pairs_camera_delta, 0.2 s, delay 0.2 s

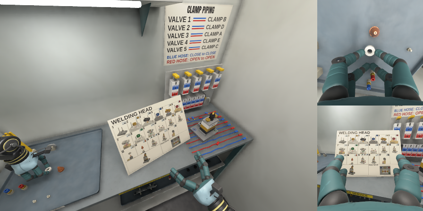R 113 239 452, -51 -59 63, 86 -32 40, 112, tips 19 -66 131, 19 66 131, -19 66 131, -19 -66 131. L -559 317 531, 0 78 62, 58 51 -64, 19, tips 19 17 131, 19 -19 131, -19 -7 131, -19 6 131. Base. Camera 1479, 0 -78 -62

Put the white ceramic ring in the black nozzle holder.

R: position x=+0 y=+0 z=+0 rotation rx=+0.0 ry=+0.0 rz=+0.0 thumb thumb_x=+0 thumb_y=+0 thumb_z=+0 index index_x=+0 index_y=+0 index_z=+0 middle middle_x=+0 middle_y=+0 middle_z=+0 ring ring_x=+0 ring_y=+0 ring_z=+0 | L: position x=+20 y=-10 z=-14 rotation rx=+0.0 ry=+0.4 rz=+0.2 grip=-15 thumb thumb_x=+0 thumb_y=-2 thumb_z=-1 index index_x=+0 index_y=+6 index_z=-2 middle middle_x=+0 middle_y=+4 middle_z=-1 ring ring_x=+0 ring_y=-3 ring_z=-1 | base forward=+0 left=+0 turn_left=+0.0
